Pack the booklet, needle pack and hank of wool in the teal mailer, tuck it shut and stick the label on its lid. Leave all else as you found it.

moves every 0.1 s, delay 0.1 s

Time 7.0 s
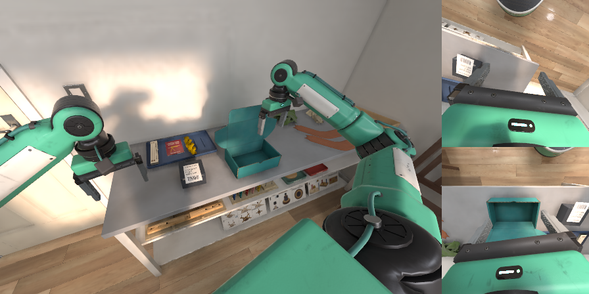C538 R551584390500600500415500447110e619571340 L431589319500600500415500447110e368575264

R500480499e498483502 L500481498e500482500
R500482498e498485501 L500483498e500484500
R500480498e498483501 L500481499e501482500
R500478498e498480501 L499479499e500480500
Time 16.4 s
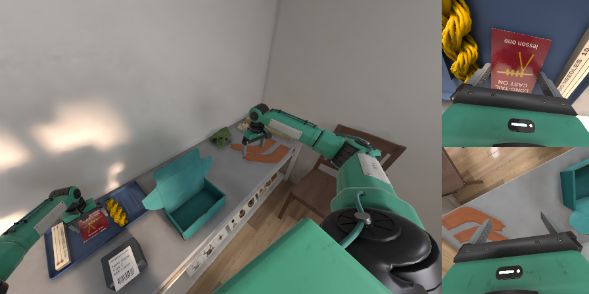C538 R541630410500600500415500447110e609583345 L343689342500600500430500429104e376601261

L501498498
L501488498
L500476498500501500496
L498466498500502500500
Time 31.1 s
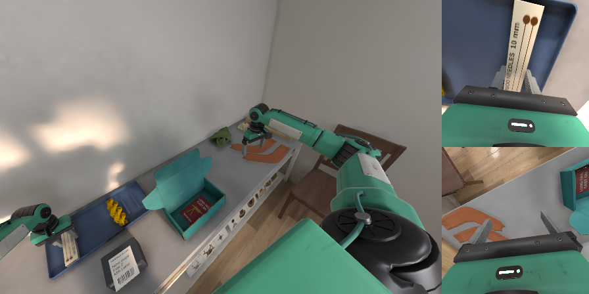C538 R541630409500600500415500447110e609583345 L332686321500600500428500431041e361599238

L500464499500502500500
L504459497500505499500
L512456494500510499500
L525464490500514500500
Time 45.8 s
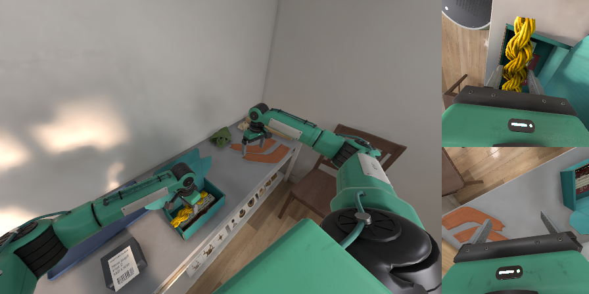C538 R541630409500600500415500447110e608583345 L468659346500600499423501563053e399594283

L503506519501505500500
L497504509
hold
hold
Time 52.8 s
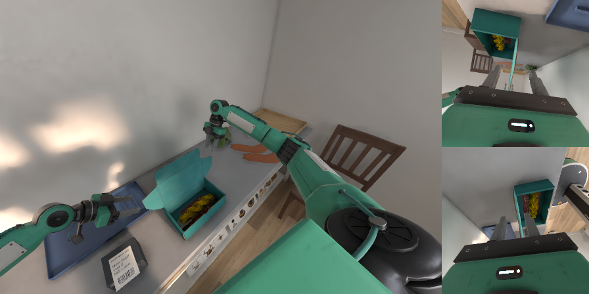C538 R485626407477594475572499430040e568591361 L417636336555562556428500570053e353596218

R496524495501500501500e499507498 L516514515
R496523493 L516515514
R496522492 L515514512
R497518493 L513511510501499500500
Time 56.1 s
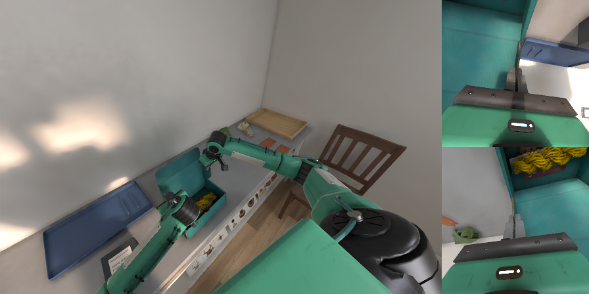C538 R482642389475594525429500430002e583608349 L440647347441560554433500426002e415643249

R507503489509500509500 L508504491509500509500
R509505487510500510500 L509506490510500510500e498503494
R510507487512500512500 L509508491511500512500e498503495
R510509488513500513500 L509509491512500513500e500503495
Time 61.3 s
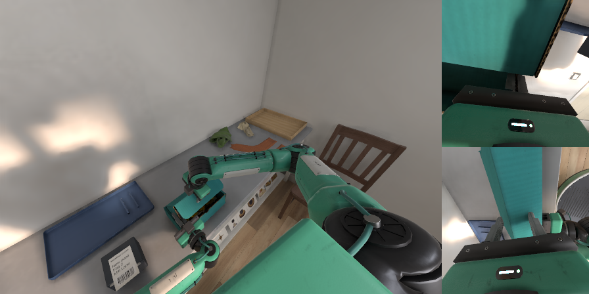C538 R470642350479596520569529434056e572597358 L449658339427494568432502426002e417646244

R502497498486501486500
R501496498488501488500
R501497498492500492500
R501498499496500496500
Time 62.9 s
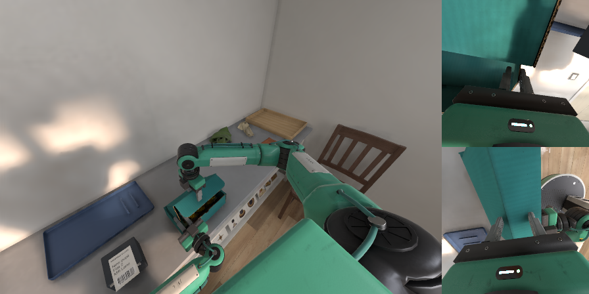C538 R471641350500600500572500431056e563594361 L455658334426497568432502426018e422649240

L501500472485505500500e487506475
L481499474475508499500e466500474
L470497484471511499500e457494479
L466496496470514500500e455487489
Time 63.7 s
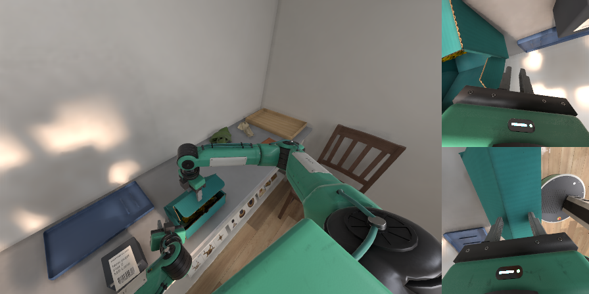C538 R471641350500600500572500431057e563595361 L438657330452550572413461469018e399645227

L469499524475523498500e459465517
L476501525477524497500e466464519
L485503527479525497500
L493505530480527496500
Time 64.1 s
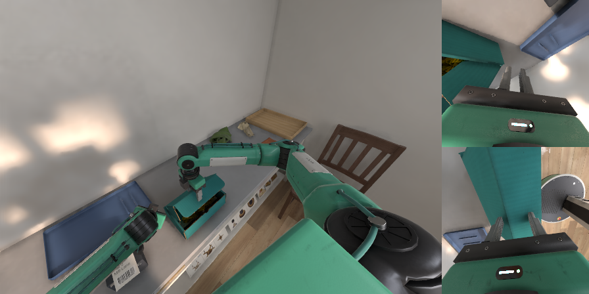C538 R471641350500600500572500431056e563594361 L426657342478576561410460516018e382630235

L502508533481528494500
L509511534483528493500
L514513536485529492500
L519514536487529492500
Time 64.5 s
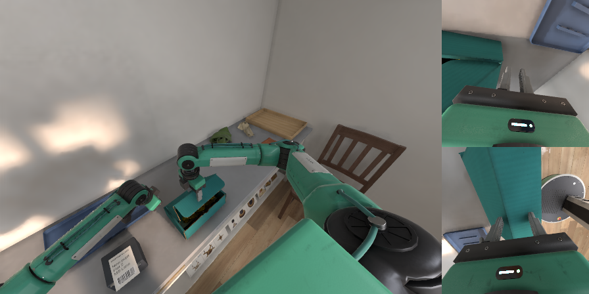C538 R471641349500600500572500431056e563594361 L427662357507591541424479561018e379617250

L522515536489528491500
L525518532491524491500
L526522524495515494500
L526525516498507497500
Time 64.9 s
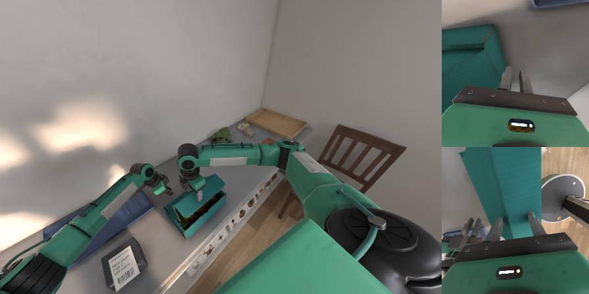C538 R471641349500600500572500431056e563594360 L436669373532593519452499588018e394611270

L523521507
L518514501
L512507495
R500501500502500501500 L509502492
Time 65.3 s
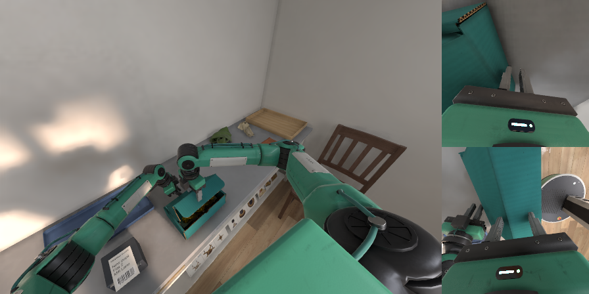C538 R471641349500600500572500431056e563594360 L445677376534593517455501589018e406612277

R500506502505500505500 L505500494
R501511504508499508500
R503515505510499510500
R502517505510500510500
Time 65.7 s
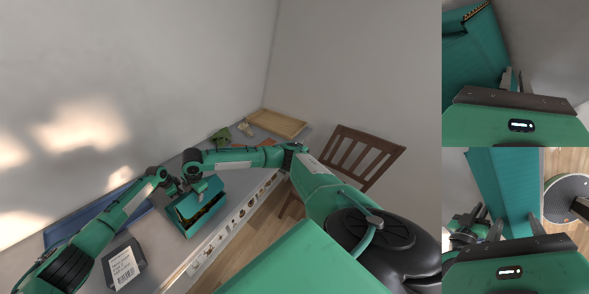C538 R472644351491599508572512432057e567596359 L447678375533593517455500589018e406613276

R500518503509500508500
R498518501507500507500
R499518501506500506500
R500517500507500506500
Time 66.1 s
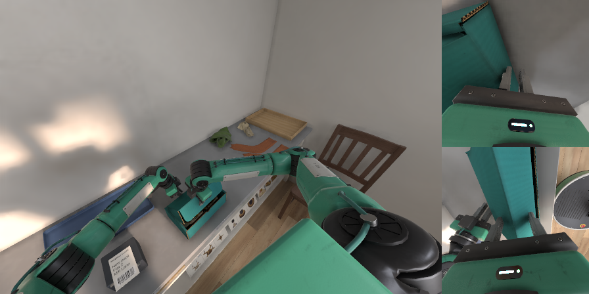C538 R472652352480596519570527434057e574599356 L447678375533593517455500589018e406613276

R501516498508500508497
R502516497509500510509
R503516496510500510500
R503515496510500510500e515509489
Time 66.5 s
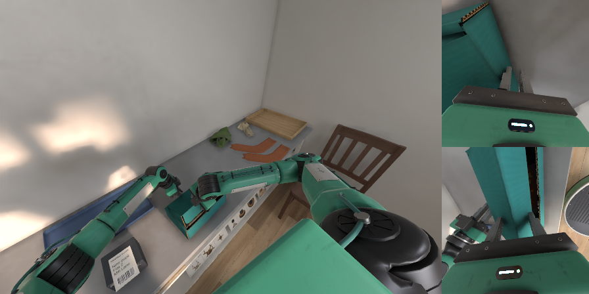C538 R473659351468590530566544438057e580603353 L447678375534593517455500589018e406613276

R502513496509500509500
R502509496507500507500
R501505497504500505500
hold
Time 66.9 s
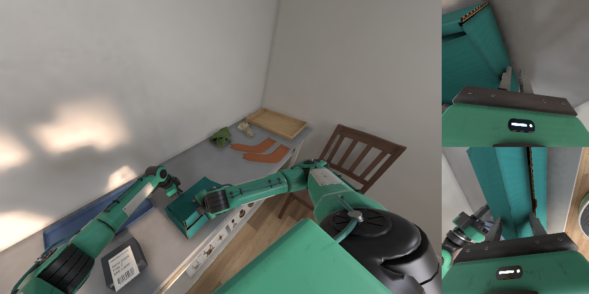C538 R474664350458581540559558445057e586607348 L447678375534593517455500589018e406613276

hold
R502500498496500495500
R505500496491499490503
R507500495488498488500
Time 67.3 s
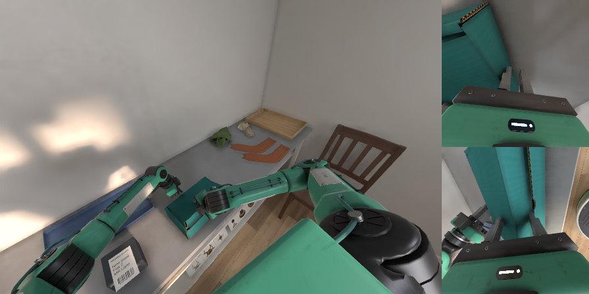C538 R475664349461584537562554443059e587607348 L447678375534593517455500589018e406613276

R509500495487498486500
R509503494486499485500
R506506493487500485500
R505509494489500487500
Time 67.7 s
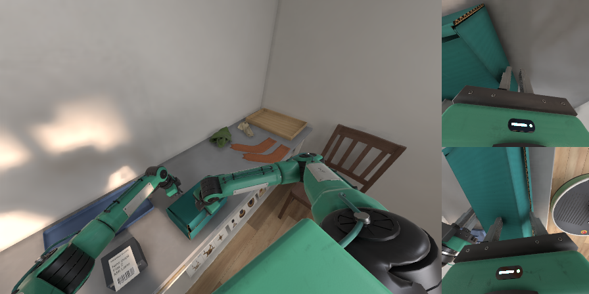C538 R478665347479596518572528436060e582603352 L447678375533593517455500589018e406613276

R504511494491500489500
R502510497496500495500
R498508500501500501500
R495506503505500506500
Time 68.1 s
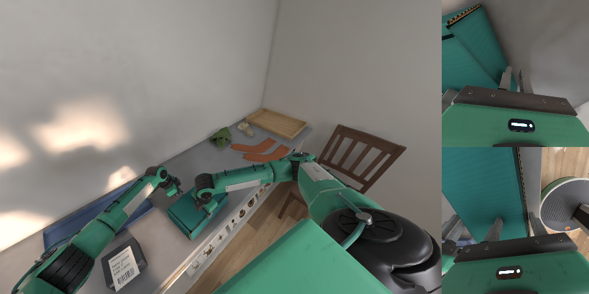C538 R480669346490599509574513434060e576604354 L447678375533593517455500589018e406613276

R493504505507500508500
R492502505
R493501505
R495500504501500501500
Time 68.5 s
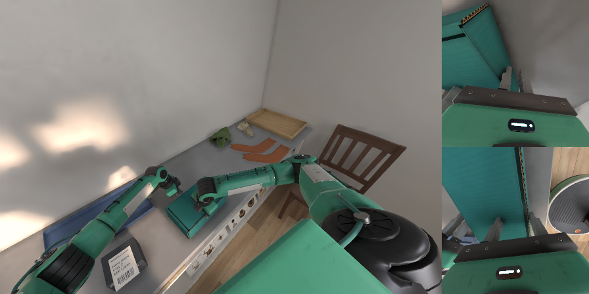C538 R477671348483597515573523436060e577605353 L447678375533593517455500589018e405613276

hold
hold
R502490498 L498496501
R504481494 L495491504
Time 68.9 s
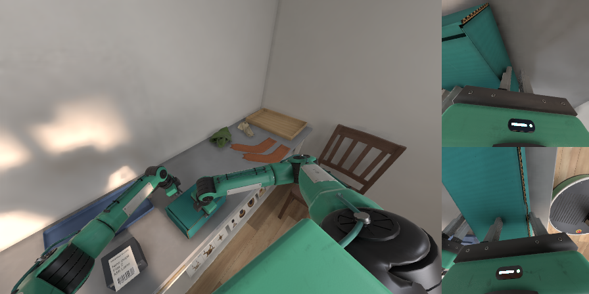C538 R477671348482597515573523436060e577605353 L447678375533593517455500589018e406613276

R499474484504501503500 L494484504
R490473473508501507500 L494478503
R481484461511502510500e484514498 L495472501
R475497454513502512500 L495467498500499501500
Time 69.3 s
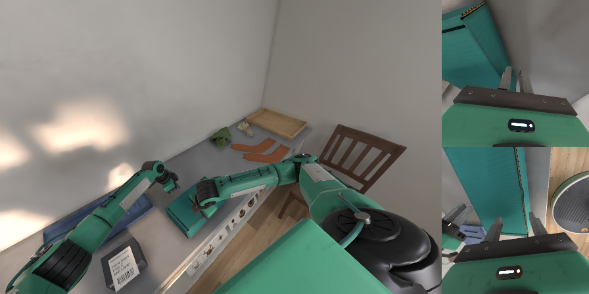C538 R474660340475594524570534437060e578604353 L444670377533593517455500589018e404610277

R472502452514502513500 L497465493501495503500
R473501453514502513500 L501467486501490506500e480491493
R472499451514502514500 L503472480502485508500
R471498450515502514500 L504476476503483509500
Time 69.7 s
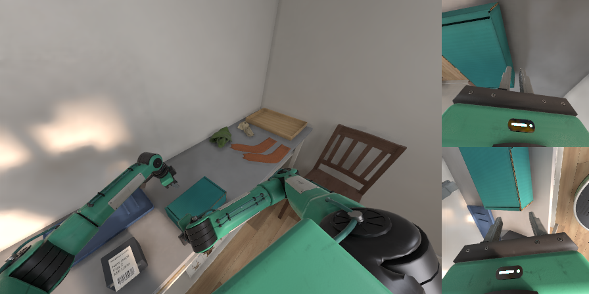C538 R463661319459580543558559445060e565618347 L444656373525594521445495583018e397606275

R472499451515502514500 L504481476503484508500
R473499451514501514500e458530469 L503483480503485506500
R474499452514501514500e458526468 L502489485502489505500
R475498453514501514500e459523465 L501493490501494503500
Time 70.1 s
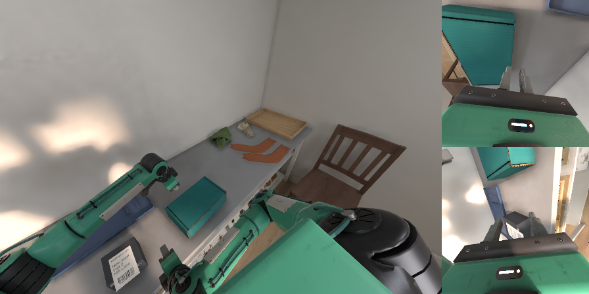C538 R450660298445558560542581459060e546635334 L446648364508595530428484567018e390606271

R474498452514501514500e466525456 L501496495500497501500
R472500454513501514500e480529445
R469507467512501512500e487523451
R467514482510501510500
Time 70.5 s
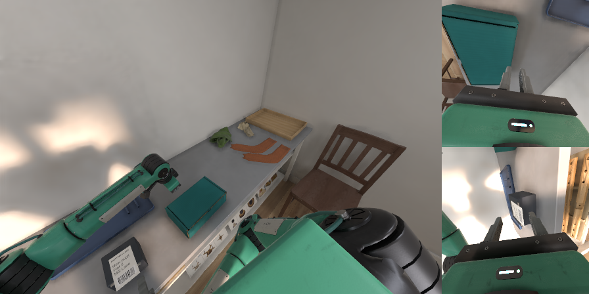C538 R438661278437533570522594476060e532647314 L446647363505595531425483564018e390606271

R473516499506500506500
R483515509 L500500500
R492509510
hold
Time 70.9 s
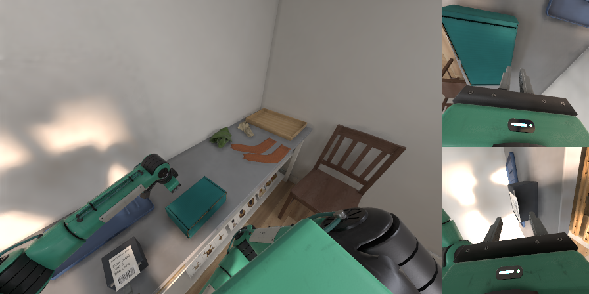C538 R428667278435522573515597483060e527649305 L446647363505595531425483564018e390606271

hold
hold
R495502506500500500468 L500499499500500500482
R488505513
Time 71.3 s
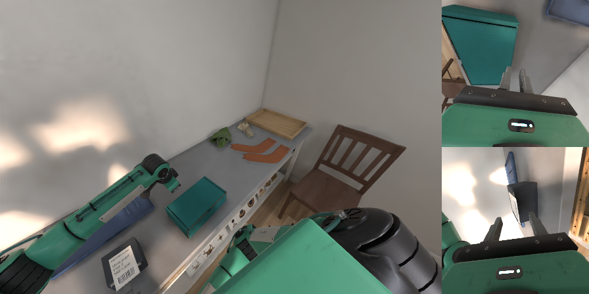C538 R428668278435523572515597483060e527649306 L446647363505595531425483564018e390606271

R486505515500501500500
R487504514e492495506
R489504512
R492503509
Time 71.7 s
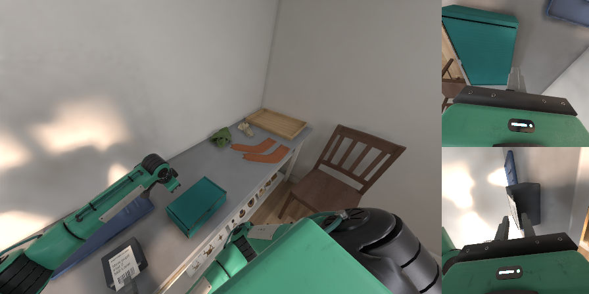C538 R421670285436522573515597483028e524648307 L446647363505595531425483564000e390606271

R496501505
hold
hold
hold
R501500499500500500472
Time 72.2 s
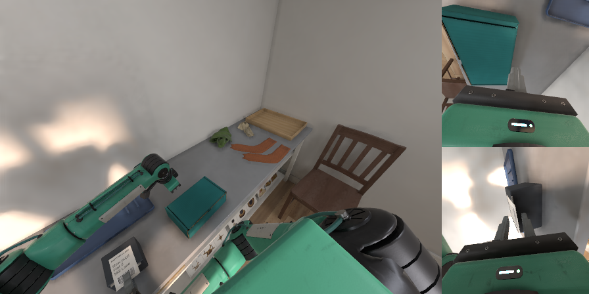C538 R420671287436523573515597483028e523647308 L446647363505595531425483564000e390606271

hold
hold
hold
R502501498
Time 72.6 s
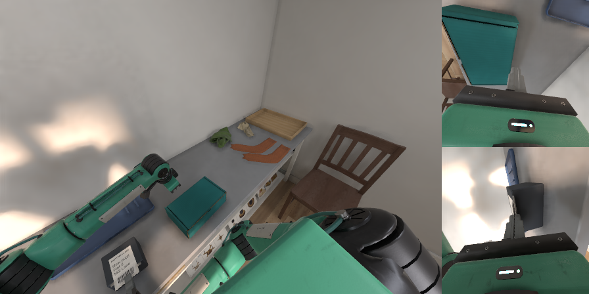C538 R419670287436521573514598484000e523647308 L446647363505595531425483564000e389606271

R505497494
R509492490
R514486485
R514480485500500500500
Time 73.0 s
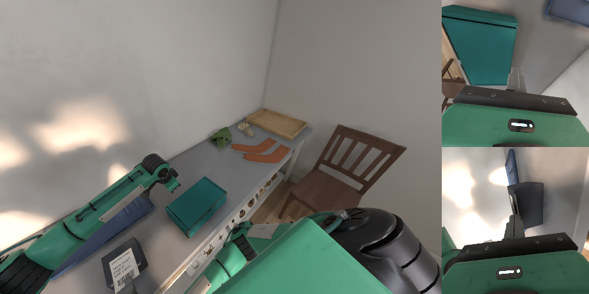C538 R422668284436522573515597483000e524647308 L446647363505595531425483564000e390606271

R514475484e501500501
R517471491500499500500e504497508
R522469503500498500500e512495518
R526475519500498501500e521492528
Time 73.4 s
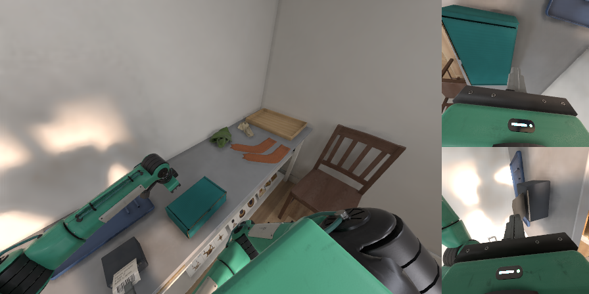C538 R429656280434523572516597483000e526648309 L446647363505595531425483564000e390606271

R526486534501498501500e530487536
R526494543501498500500e538483539
R526496546500498500500e541479539
R527496546500498501500e543476538
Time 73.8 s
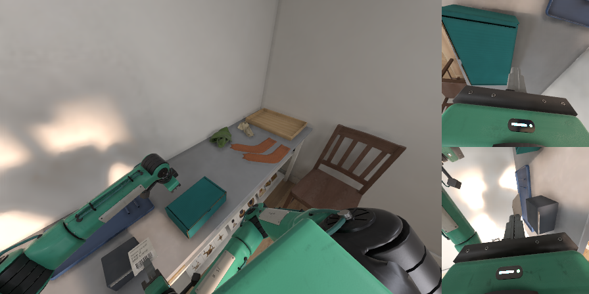C538 R440651295432523570516597484000e538642323 L446647363505595531425483564000e390606271

R527497545500498500500e544473534
R528497546501498500500e546469531
R528496545501498500500e547466527
R528496545500498500500e547464523
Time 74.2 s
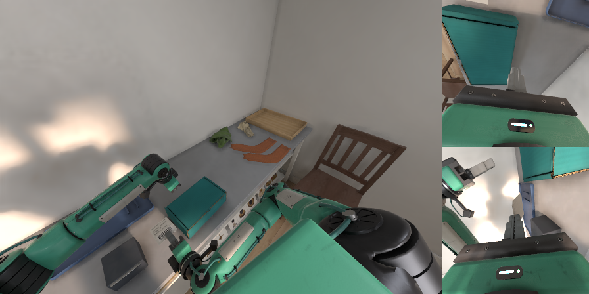C538 R452650316429522567516598485000e558630338 L446647363505595531425483564000e389606271

R527496546500498500500e546463520
R527496545500498500500e545462515
R527496544500498500500e544462510
R527497543e541464505
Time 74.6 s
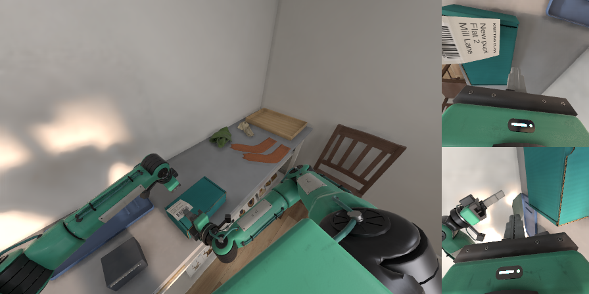C538 R465648337427523565517597485000e579614347 L446647363505595531425483564000e389606270

R527501541500499500500e536469501
R523504536e529475499
R516505526e518484498
R509503515
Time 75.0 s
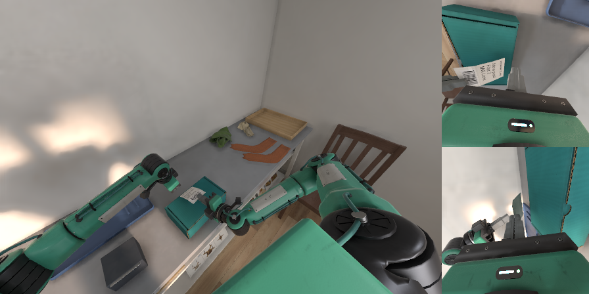C538 R475649354426523564517597485000e595600348 L446647363505595531425483564000e389606270

R504501506
hold
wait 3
R499499498
hold
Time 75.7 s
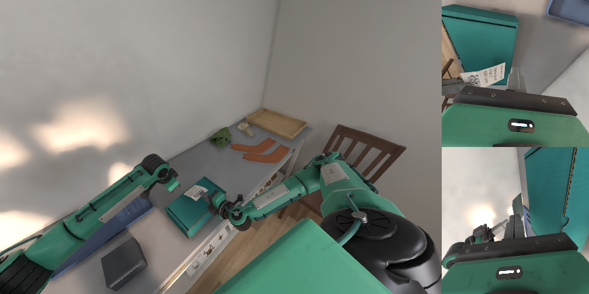C538 R477650357426523564517597485000e597598347 L446647363505595531425483564000e389606270

R499499498
hold
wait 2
R500506499 L506504502
R500512499501500500500 L511509505
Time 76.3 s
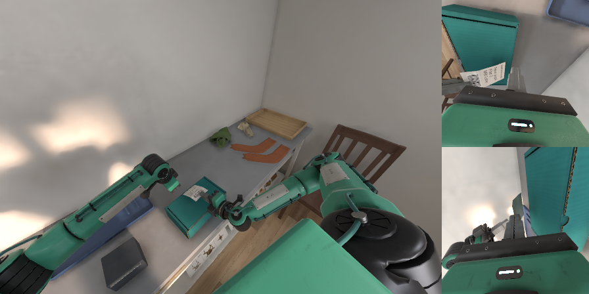C538 R477650357426523564517597485000e597598347 L446647363505595531425483564000e389606270

R500515499 L515512507
R501516499 L517512509500500501500
R502515497 L517512509
R502512496 L516512509
